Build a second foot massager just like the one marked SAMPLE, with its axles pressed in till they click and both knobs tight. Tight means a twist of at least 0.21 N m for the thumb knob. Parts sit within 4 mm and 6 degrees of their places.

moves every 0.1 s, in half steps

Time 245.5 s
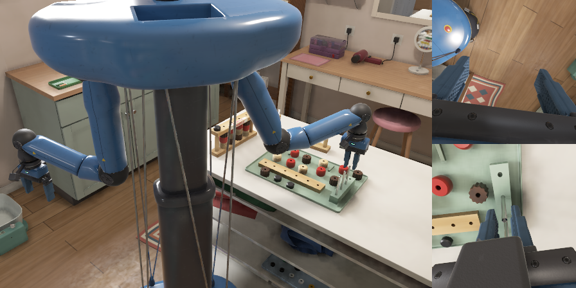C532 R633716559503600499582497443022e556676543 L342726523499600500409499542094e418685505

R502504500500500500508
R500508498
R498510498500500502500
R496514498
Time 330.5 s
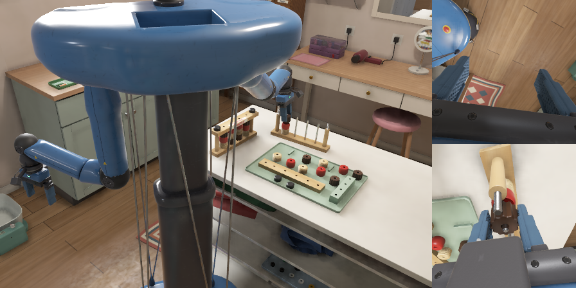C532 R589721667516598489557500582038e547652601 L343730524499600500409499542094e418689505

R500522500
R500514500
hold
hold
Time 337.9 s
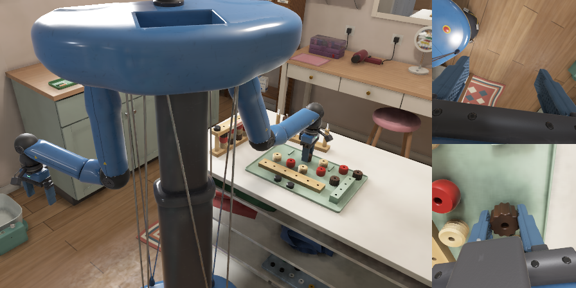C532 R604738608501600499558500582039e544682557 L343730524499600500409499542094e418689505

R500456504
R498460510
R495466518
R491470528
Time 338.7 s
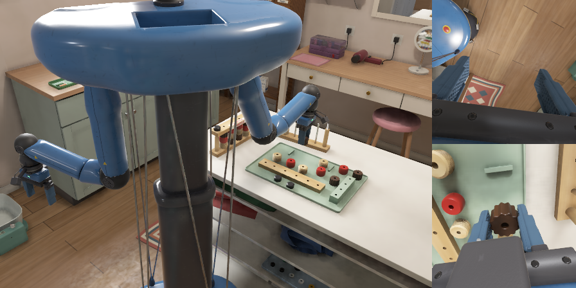C532 R600723621501600499558500582039e546679565 L343730524499600500409499542094e418689505

R475464569
R477462569
R475460565
R475460559
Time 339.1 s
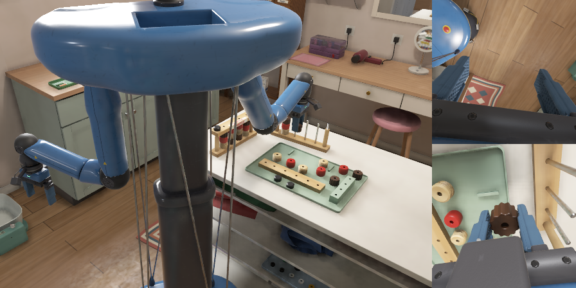C532 R594714637501600499558500582039e548673575 L343730524499600500409499542094e418689505

R482466549
R488476542
R496486536
R502492534
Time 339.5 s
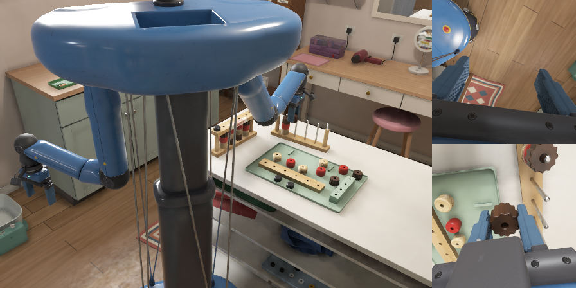C532 R592709646501600499558501582039e549668582 L343730524499600500409499542094e418689505

R511498531
R519500529
R525500531
R529500533
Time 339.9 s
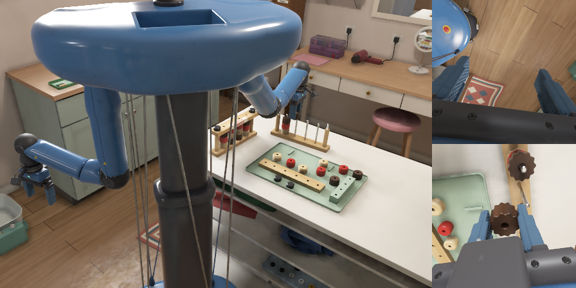C532 R595709653500600499558501582039e552663588 L343730524499600500409499542094e418689505

R525498529
R517498523
R511498517
R507498512
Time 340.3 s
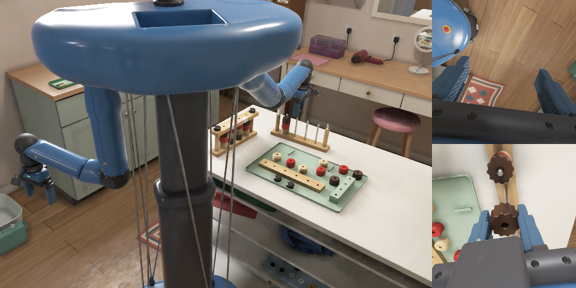C532 R600709659501600499558501582039e556656593 L343730524499600500409499542094e418689505

hold
hold
hold
R500502500
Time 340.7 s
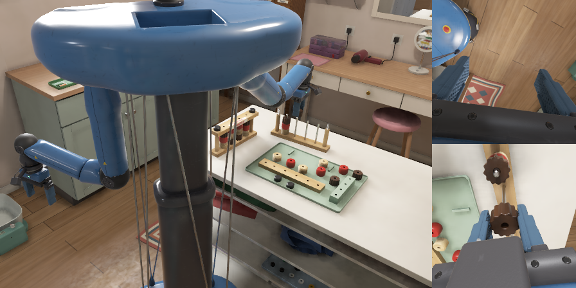C532 R600709660501600499558500582039e556655593 L343730524499600500409499542094e418689505

hold
R500504502
R498506502
R496508500
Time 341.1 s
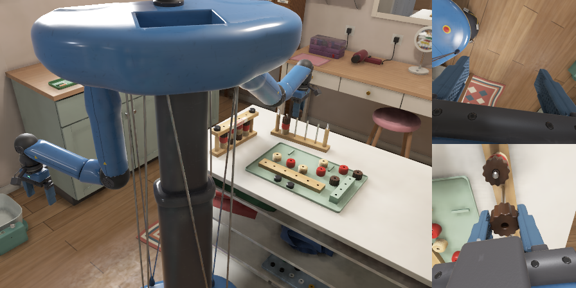C532 R600710660501600499558500582039e556655594 L343730524499600500409499542094e418689505

R498508500
R500510500
R500510498
R500510500
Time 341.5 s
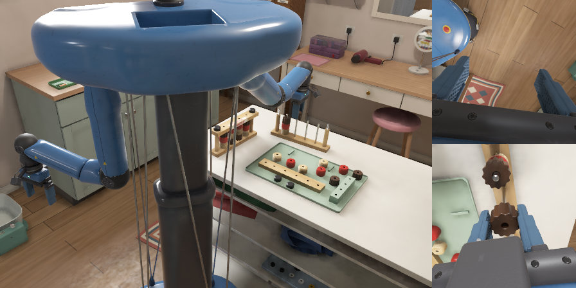C532 R600712660501600499558500582039e556655593 L343730524499600500409499542094e418689505

R500510502
R500506500
R500504500
hold
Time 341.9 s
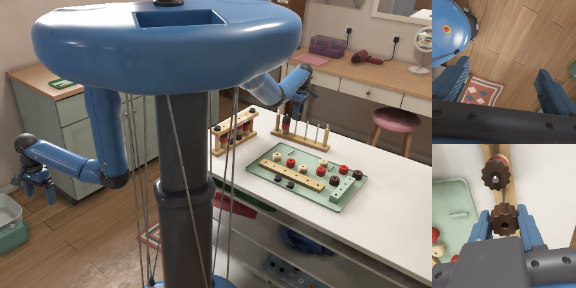C532 R600714660501600499558500582039e556655594 L343730524499600500409499542094e418689505

hold
hold
R500506500
R500514500
R498524498
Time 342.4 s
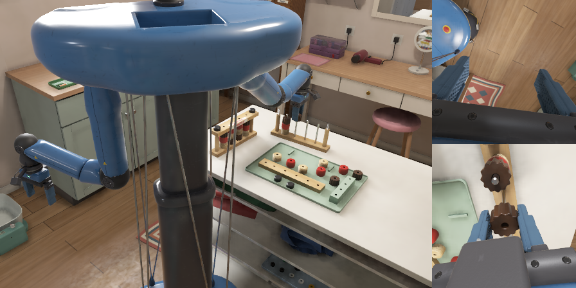C532 R600716660501600499558500582039e556655594 L343730524499600500409499542094e418689505

R498532498
R498540500
R498542502
R500538500
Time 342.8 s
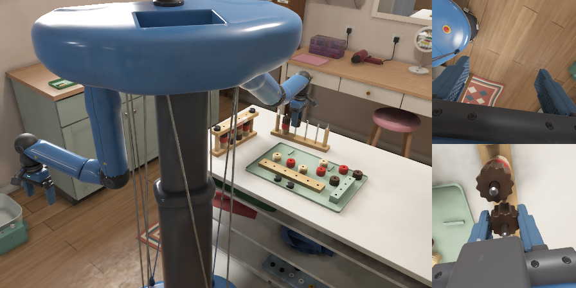C532 R599724660501600499558501582039e556655594 L343730524499600500409499542094e418689505

R500534500
R500526500
R500516500
R500508500
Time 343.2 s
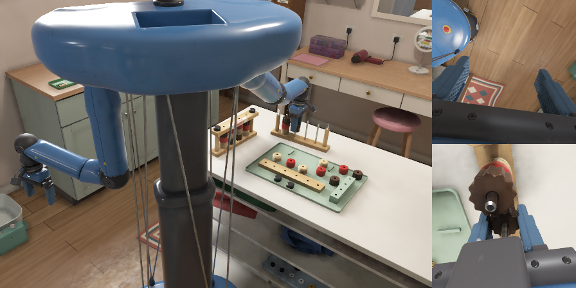C532 R599730660501600499558500582039e557653595 L343730524499600500409499542094e418689505

hold
hold
R500498500500498500515
hold
hold
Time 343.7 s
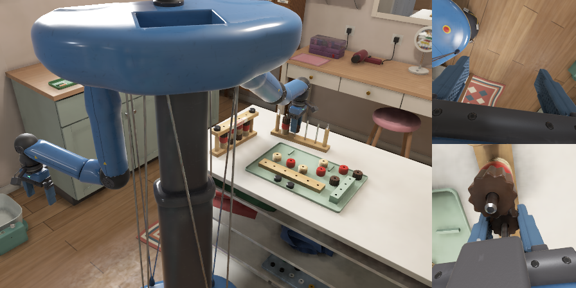C532 R599731660501600499557500582039e557653595 L343730524499600500409499542094e418689505

hold
hold
hold
hold
hold
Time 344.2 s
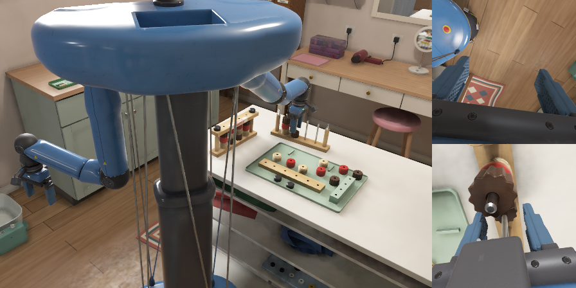C532 R599730660501600499557500582054e557653595 L343730524499600500409499542094e418689505

R500492500
R500482500
R500468498
R500456498
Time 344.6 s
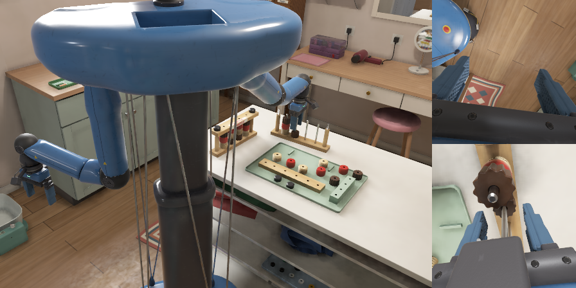C532 R600725660501600499557500582054e556654594 L343730524499600500409499542094e418689505

R502444498
R500440496
R498448496
R494460494
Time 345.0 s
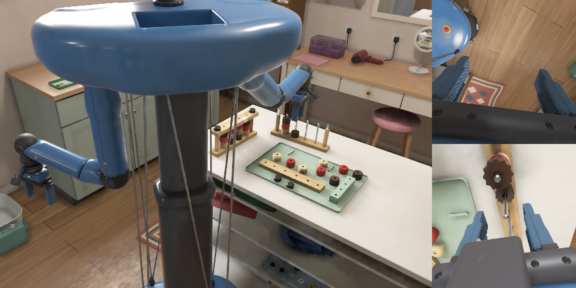C532 R599713659501600499557500582054e555656593 L343730524499600500409499542094e418689505

R487474483
R479490473
R474502461
R470506453500502500500
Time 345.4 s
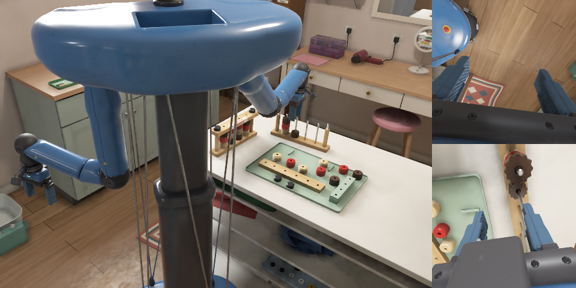C532 R594711652501600499557500582054e552663588 L343730524499600500409499542094e418689505

R468510447
R466514444
R466520444
R466528444500502502500
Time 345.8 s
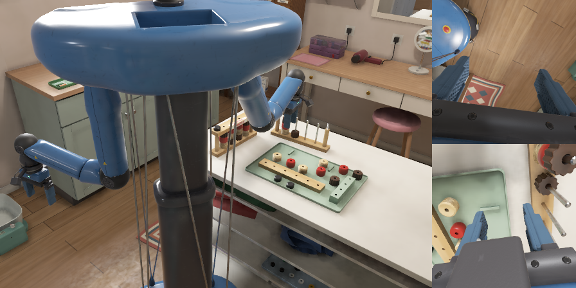C532 R587715640501600500558500582054e545673577 L343730524499600500409499542094e418689505

R467532440500504502500
R467534434
R467540432498502500500
R467542434498504500500
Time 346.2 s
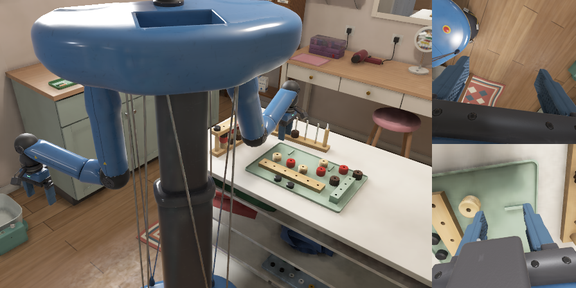C532 R579723626501600499560500580054e537682564 L343730524499600500409499542094e418689505

R469540439500504500500
R470536447
R476528455
R482522465500502500500
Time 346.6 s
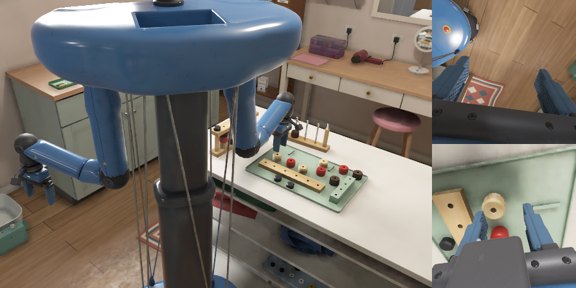C532 R574730615501600500561500579054e529686551 L343730524499600500409499542094e418689505

R487516477
R493510486
R496506492
hold
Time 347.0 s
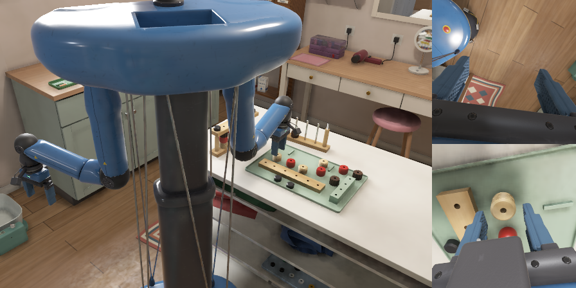C532 R572733612501600500562500579054e527687547 L343730524499600500409499542094e418689505

hold
R500502500
R500508500
R498518500
R498524500
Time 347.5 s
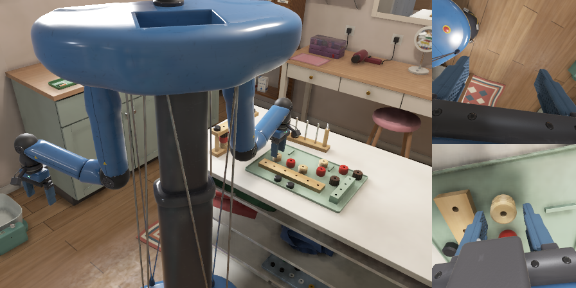C532 R572736612501600500562500579054e526687547 L343730524499600500409499542094e418689505

R500526500
R500524502
R498518500
R498512500
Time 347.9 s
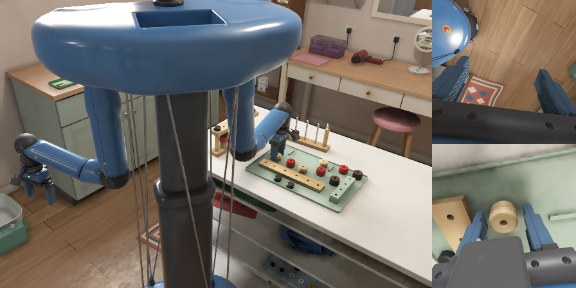C532 R572740612501600500562500579054e526688547 L343730524499600500409499542094e418689505

R498506500
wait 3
R500500500500500500460
R500500500500500500460
R500500500500500500460
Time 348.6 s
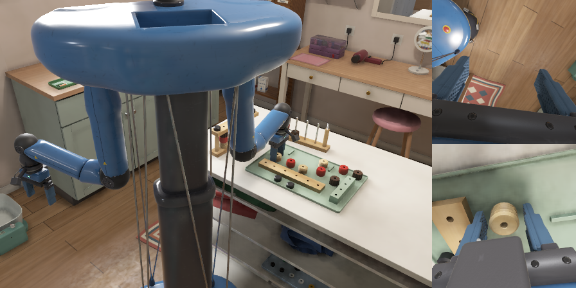C532 R571741612501600500562500579054e526688547 L343730524499600500409499542094e418689505

hold
R500498500500500500460
R500498500500500500461
hold
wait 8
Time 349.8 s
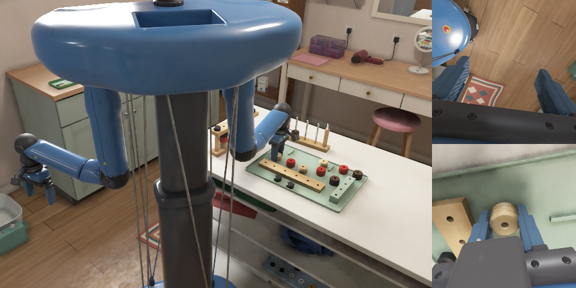C532 R571741612501600500562500579039e526688547 L343730524499600500409499542094e418689505

R500492498
R500484498
R500472500
R500462500
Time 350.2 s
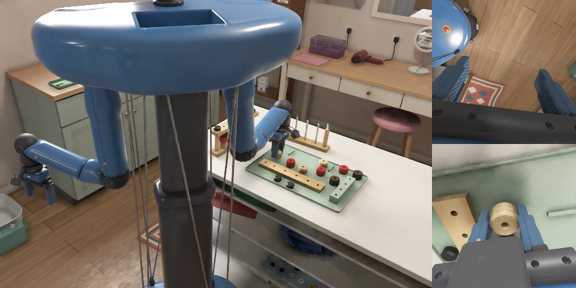C532 R571736612501600500562500579039e526688547 L343730524499600500409499542094e418689505

R502460502
R506462508
R509468518
R515476527
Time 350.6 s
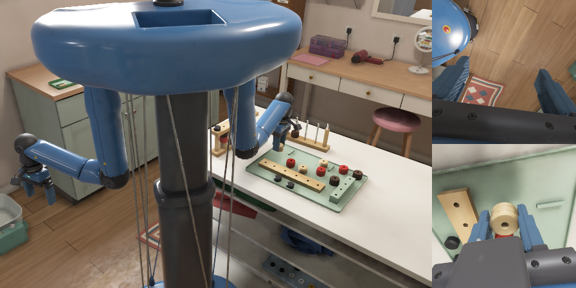C532 R573729615501600500562500579039e528687550 L343730524499600500409499542094e418689505

R520478537498498500500
R524476545500496500500
R532470553
R535464560500498500500
